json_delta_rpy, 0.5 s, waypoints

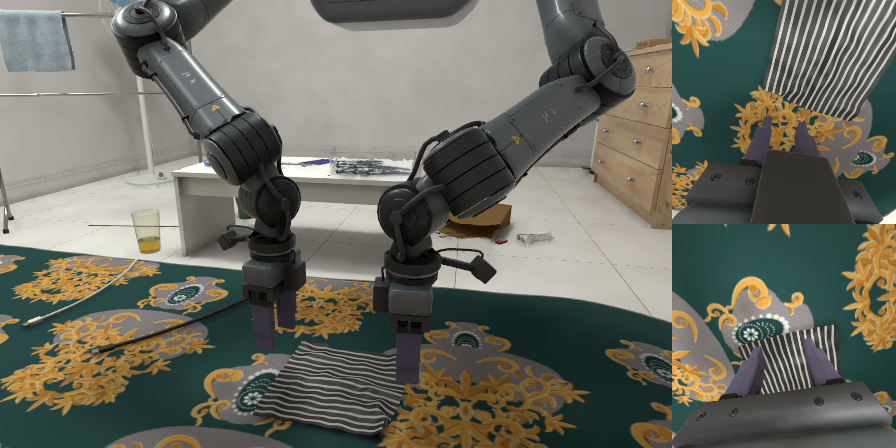R 400 -106 226, 0 0 -100, -100 9 0, 56. L 447 100 233, 1 0 -100, -99 -10 -1, 35. Base. Camera 977 156 584, -92 -26 -29, -27 96 -1

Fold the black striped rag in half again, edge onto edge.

{"right": {"position": {"x": 3.2, "y": 12.8, "z": -57.5}, "rotation": {"roll": 0.1, "pitch": -0.2, "yaw": 3.3}}, "left": {"position": {"x": 36.3, "y": -14.6, "z": -52.3}, "rotation": {"roll": 0.2, "pitch": -1.2, "yaw": -3.2}, "grip": 0.10}}
